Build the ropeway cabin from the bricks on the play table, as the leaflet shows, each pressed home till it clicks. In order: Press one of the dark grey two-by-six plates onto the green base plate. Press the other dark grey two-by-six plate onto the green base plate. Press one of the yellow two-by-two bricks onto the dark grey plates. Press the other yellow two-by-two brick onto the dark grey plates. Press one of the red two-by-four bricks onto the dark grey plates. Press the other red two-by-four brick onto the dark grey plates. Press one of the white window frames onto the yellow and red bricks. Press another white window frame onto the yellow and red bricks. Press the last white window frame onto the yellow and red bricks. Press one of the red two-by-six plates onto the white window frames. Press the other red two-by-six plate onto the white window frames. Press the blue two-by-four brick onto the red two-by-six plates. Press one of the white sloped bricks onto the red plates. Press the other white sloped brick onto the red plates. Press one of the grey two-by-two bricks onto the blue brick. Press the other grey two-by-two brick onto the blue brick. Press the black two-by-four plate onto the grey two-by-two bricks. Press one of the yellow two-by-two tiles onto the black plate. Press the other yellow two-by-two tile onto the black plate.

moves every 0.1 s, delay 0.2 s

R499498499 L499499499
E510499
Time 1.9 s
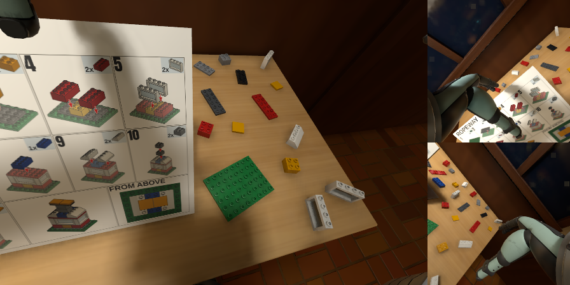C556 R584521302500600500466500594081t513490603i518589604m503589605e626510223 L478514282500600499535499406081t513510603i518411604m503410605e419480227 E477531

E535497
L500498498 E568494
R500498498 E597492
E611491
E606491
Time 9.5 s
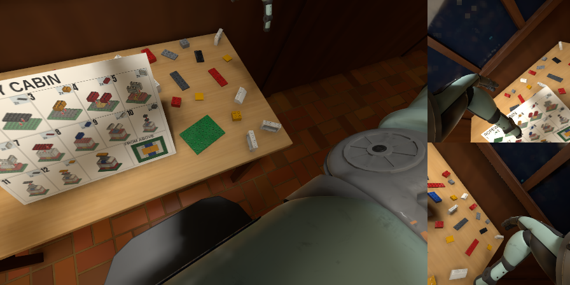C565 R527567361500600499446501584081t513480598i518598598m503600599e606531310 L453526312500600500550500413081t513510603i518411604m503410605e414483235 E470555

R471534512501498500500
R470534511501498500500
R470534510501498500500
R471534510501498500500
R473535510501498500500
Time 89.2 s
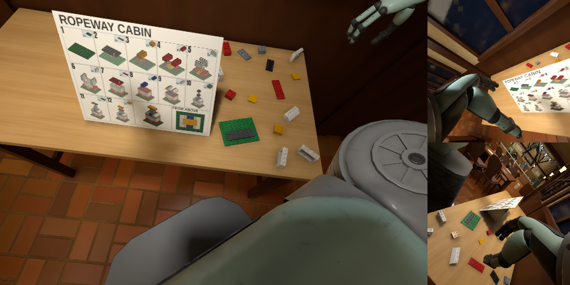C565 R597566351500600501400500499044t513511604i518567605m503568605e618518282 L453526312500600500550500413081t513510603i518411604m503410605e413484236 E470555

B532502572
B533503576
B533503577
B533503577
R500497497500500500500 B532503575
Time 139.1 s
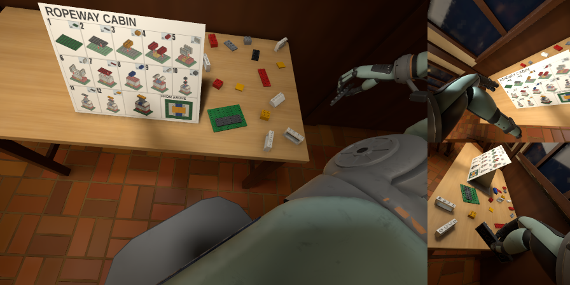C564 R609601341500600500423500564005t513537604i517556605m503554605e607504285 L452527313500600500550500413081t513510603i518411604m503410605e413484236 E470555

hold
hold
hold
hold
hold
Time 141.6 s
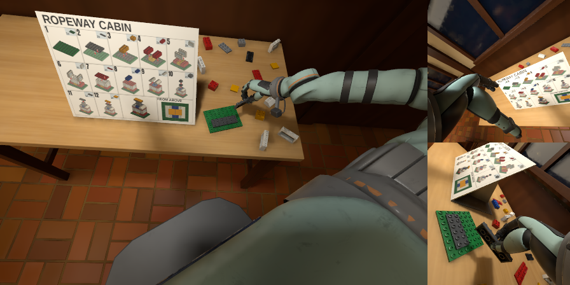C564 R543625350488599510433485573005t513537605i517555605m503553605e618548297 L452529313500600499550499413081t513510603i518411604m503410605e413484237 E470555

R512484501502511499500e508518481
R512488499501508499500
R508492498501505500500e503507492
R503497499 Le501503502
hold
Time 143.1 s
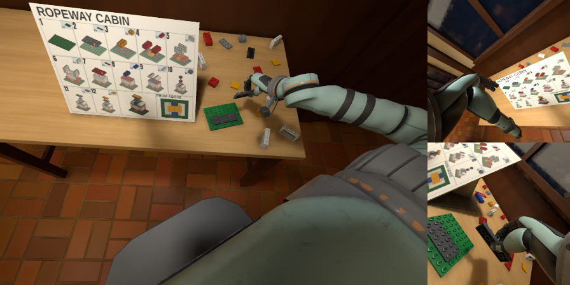C565 R541620350493597523455477586005t513537605i517555605m503553605e621570285 L453527312500600500550500413081t513510603i518411604m503410605e414484236 E470555

R470516493508504500500
R478516495506502500500
R487517496505500501500
R493516497504500501500
R496514497502500501500
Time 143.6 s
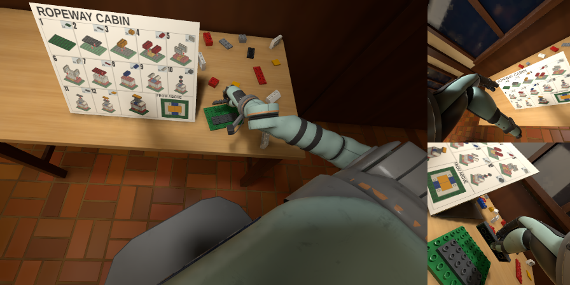C565 R526630347494593537461464585004t513537605i517554605m504553605e607598282 L453527312500600500550500413081t513510603i518411604m503410605e414484236 E470555

R498509498501500501500
R499504499
R499501499
hold
hold
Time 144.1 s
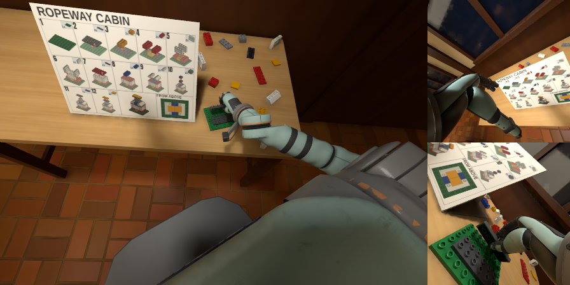C565 R524636347493592540461461583004t513537605i517554605m504553605e604602278 L453527312500600500550500413081t513510603i518411604m503410605e414484236 E470555

R500500501500500498500
R499501502500500495500t499512495i501496499
R499501502499501495500t498510496i501497499m500493497
R500501501499501495500t498509496i501498499
R500501500t498508496
R500500500500500498500t499508497i500499500m500494498e498499505
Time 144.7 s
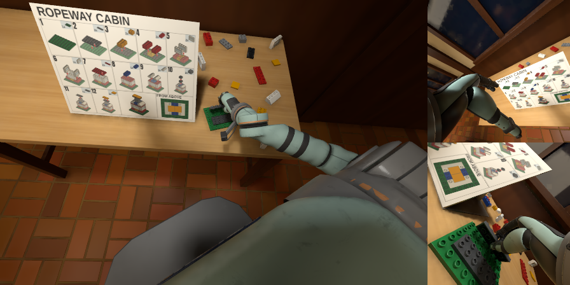C565 R524637348498592539460463584005t513537605i518554605m503553605e602603280 L453527312500600500550500413081t513510603i518411604m503410605e414484236 E470555

Rt499508497m500495498
hold
hold
Rt499507497
R499499498501499500500
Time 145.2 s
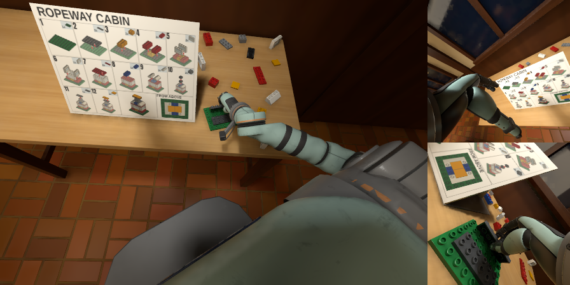C565 R524638348501592539459465584006t513536604i518555605m503553605e601603281 L453527312500600500550500413081t513510603i518411604m503410605e414484236 E470555

hold
R500499498501499500500t499507498
R500499498501499500500
hold
R500499499
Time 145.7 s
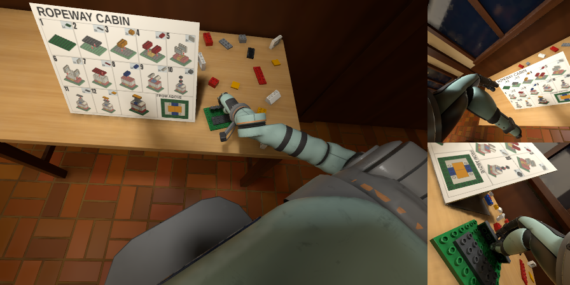C565 R524638348501592540458464583006t513536604i518555605m503553605e602603281 L453527312500600500550500413081t513510603i518411604m503410605e414484236 E470555

hold
R499499499
R500499499
hold
R500499499
hold
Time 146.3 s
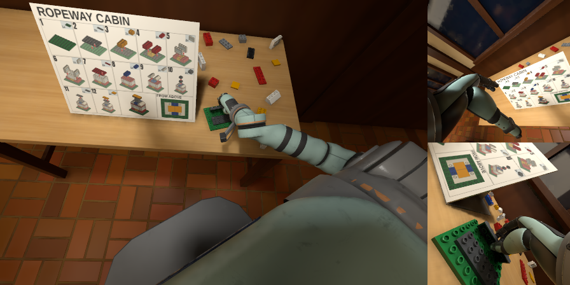C565 R524639348501592540457464583006t513536605i518555605m503553605e602603281 L453527312500600500550500413081t513510603i518411604m503410605e414484236 E470555

R499499499
hold
R500499499
hold
R500499498
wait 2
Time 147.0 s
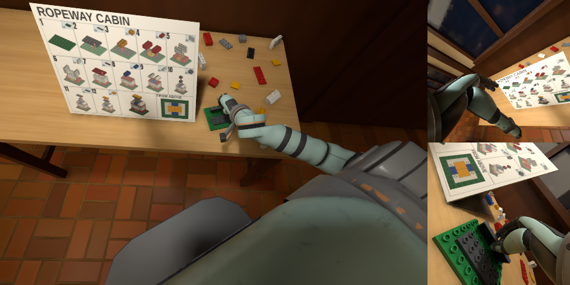C565 R524639348501592540457464583006t513536605i518555605m503553605e602603280 L453527312500600500550500413081t513510603i518411604m503410605e414484236 E470555

hold
Rt500504499i500499500m500498500
Rt500499500i500499500m500499500
Ri500501500m500501500
Rt500498500i500502500m500502500
Rt500498500i500503500m500503500
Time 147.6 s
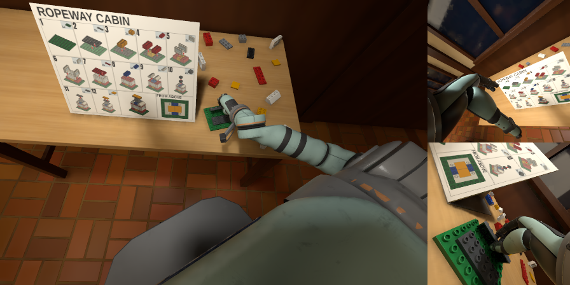C565 R524639348501592540457464583007t513535605i518555605m503553605e602603280 L453527312500600500550500413081t513510603i518411604m503410605e414484236 E470555

Rt500497500i500503500m500503500
Rt500496500
R499498499t500492500i500501500
Ri500498500m501499500
Ri500497500m501497500
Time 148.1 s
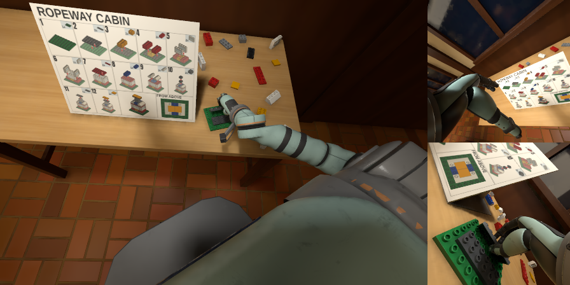C565 R524639348501592540457464583014t513531605i518559605m503557605e602603280 L453527312500600500550500413081t513510603i518411604m503410605e414484236 E470555

Ri500496500
Rt500499499i500496500
R500497499
hold
R499496499
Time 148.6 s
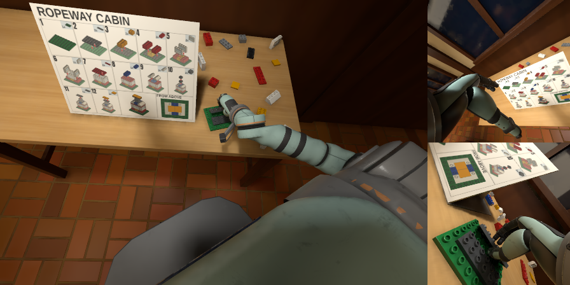C565 R524639348500592540457464583017t513525605i518555605m504554605e601603280 L453527312500600500550500413081t513510603i518411604m503410605e414484236 E470555

R499496499
R500497499
hold
hold
R500497499t500496500i500504500m500504500
R500496499t500491500i500510500m500509500
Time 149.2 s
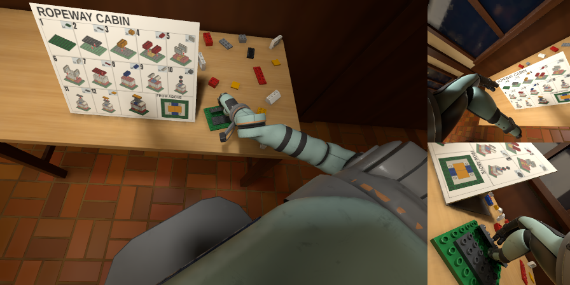C565 R524638348500592540457464583017t513525604i518554605m504554605e601603281 L453527312500600500550500413081t513510603i518411604m503410605e414484236 E470555

R500495498t500491500m500509500
R500495497
R500496497
R500497497
R501497496
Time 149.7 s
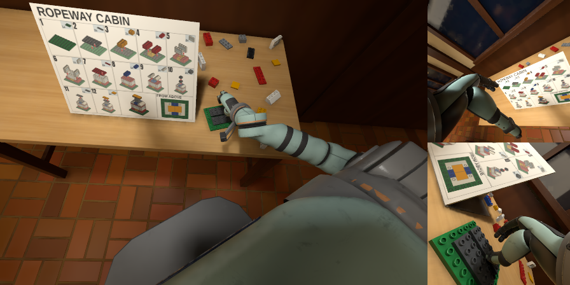C565 R524637347500592540457464583034t513516604i518563605m504563605e602603280 L453527312500600500550500413081t513510603i518411604m503410605e414484236 E470555

R501497496
R500497497
R499496498
R499496499498501500500
R500496500495502500500
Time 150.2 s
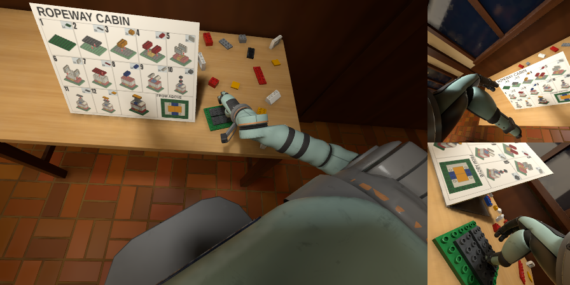C565 R524636346500592540457464583036t513515604i518563605m504564605e602603280 L453527312500600500550500413081t513510603i518411604m503410605e414484236 E470555

R499496501491504501500
R499495502488505501500e491501513
R499494502486506501500
R498495502486506501500
R498495503486505501500
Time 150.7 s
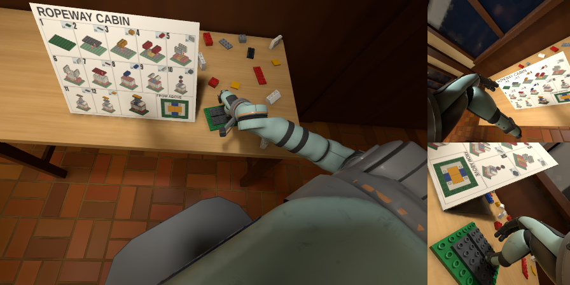C565 R524635347501596528462475589036t513515604i518563605m504564605e600603283 L453527312500600500550500413081t513510603i518411604m503410605e414484236 E470555

R499494503487504501500
R499495501490503501500
R499497500493502501500
hold
hold
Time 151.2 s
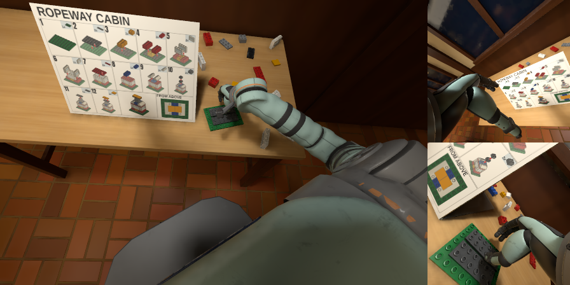C565 R523633347500600503471497596036t513515604i518563605m504564605e595604289 L453527312500600500550500413081t513510603i518411604m503410605e414484236 E470555

hold
R500498499
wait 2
R501499499
hold
R500498499
hold
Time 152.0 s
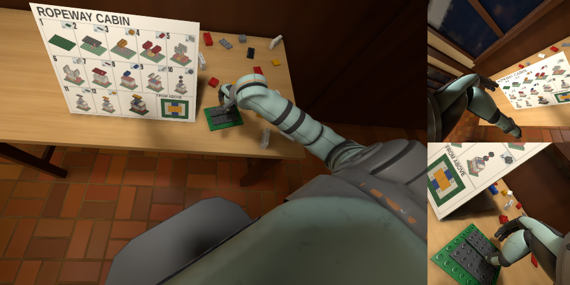C565 R524633348500600501472499596036t513515604i518563605m504564605e594604290 L453527312500600500550500413081t513510603i518411604m503410605e414484236 E470555

Rt500497500i500503500m500503500
R500499497t500491500i500509500m500508500
R500500496t500486500i500514500m500514500
R501501494499501500500t500483500i500517500m500517500
R501501493t500485500i500514500m500515500
R501502493t500490500
R501503493
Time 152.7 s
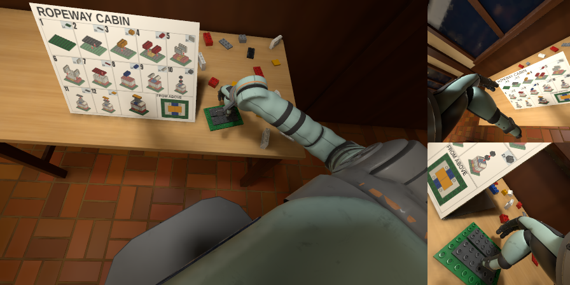C565 R524634346500600500472500596061t513503604i518577606m504576605e595604289 L453527312500600500550500413081t513510603i518411604m503410605e414484236 E470555

R501504495
R500504496
R500504497
R500505498
R500505498
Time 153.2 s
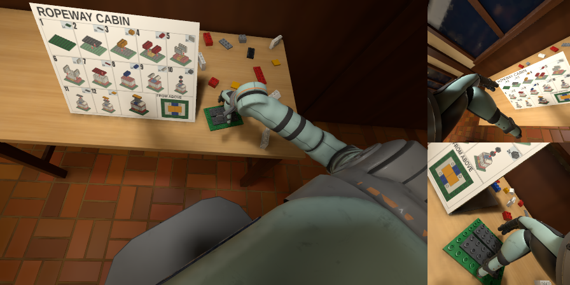C565 R524637344500600500472500596080t513493604i518585605m504586605e595605286 L453527312500600500550500413081t513510603i518411604m503410605e414484236 E470555

R500503498
R500502498
R500502498
R499501498
R499501499
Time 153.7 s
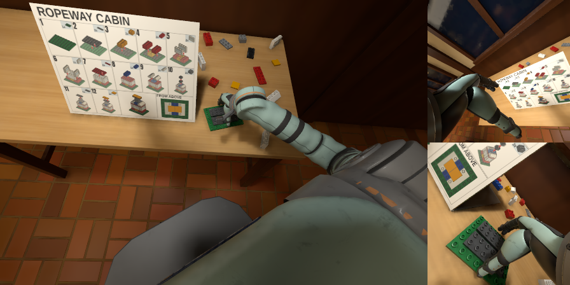C565 R524640343500600500472500596080t513493604i518585605m504586605e596606285 L453527312500600500550500413081t513510603i518411604m503410605e414484236 E470555

hold
hold
hold
R500498498
R501497497
R501497496
